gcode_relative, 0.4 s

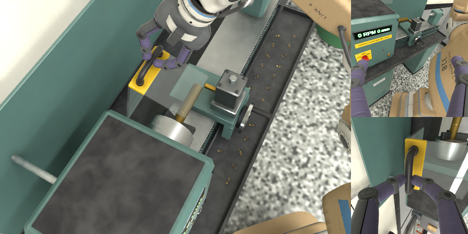R 414 -498 1413, 44 -21 -88, -63 63 -46, 6, tips 0 -13 146, 0 9 146. L 292 91 1345, -6 -92 -39, -96 -6 28, 126, tips 0 75 146, 0 -74 147. Camera 469 -139 1900, -11 -43 -90, -96 29 -2

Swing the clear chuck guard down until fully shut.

T1 G91 G1 X-40.4 Y39.1 Z-26.5 A11.0 B0.3 C3.1 S0.0
T1 M100 (thumb) 0.0 1.7 -0.6
T1 M100 (index) 0.0 -1.3 0.0
T2 G91 G1 X-0.6 Y1.2 Z0.1
